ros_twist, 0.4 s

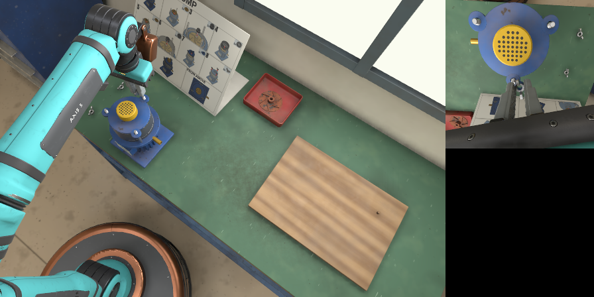R 602 -39 210, 0 1 -100, 9 100 1, 15. Camera 226 -367 922, 36 8 -93, 27 -96 2

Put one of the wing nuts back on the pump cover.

twist: {linear: {x: -0.002, y: -0.005, z: 0.001}, angular: {x: 0.00, y: 0.00, z: 0.00}}
gripper: {position: 0.000}
